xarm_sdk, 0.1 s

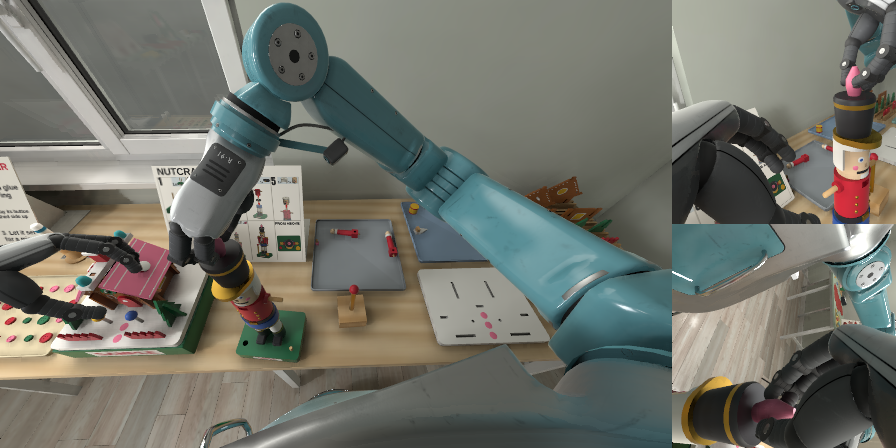R 319 80 394, 23 38 -90, -80 59 4, 16, tips 16 30 124, 24 60 126, 7 61 126. L 334 238 333, -25 -62 -74, -75 61 -26, 50, tips 15 -14 124, 24 -80 126, 7 -79 125. Base. Head -16 48. Camera 111 -22 624, 64 -18 -74, -28 -96 0
right.set_servo_cartesian([319.3, 80.2, 394.1, 177.3, 26.1, -127.6])
right.set_gripper_position(139)
right.move_thumb(15.5, 30.1, 124.3)
right.move_index(24.2, 60.2, 125.8)
right.move_middle(6.8, 61.3, 125.5)
left.set_servo_cartesian([333.5, 237.7, 332.9, -160.8, -38.2, -141.0])
left.set_gripper_position(446)
left.move_thumb(15.2, -14.1, 124.4)
left.move_index(23.9, -79.7, 125.6)
left.move_middle(6.9, -79.2, 125.3)
base.move(0.0, 0.0, 0.0)
head.move(-16.0, 48.1)

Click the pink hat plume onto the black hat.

right.set_servo_cartesian([319.3, 80.2, 398.1, 177.3, 26.1, -127.7])
right.set_gripper_position(4)
right.move_thumb(16.3, 34.3, 123.3)
right.move_index(23.3, 57.2, 124.8)
right.move_middle(5.8, 60.3, 125.2)
left.set_servo_cartesian([333.6, 237.7, 332.9, -160.8, -38.2, -140.9])
left.set_gripper_position(447)
left.move_thumb(15.0, -14.1, 124.4)
left.move_index(23.9, -79.9, 125.7)
left.move_middle(6.9, -79.0, 125.2)
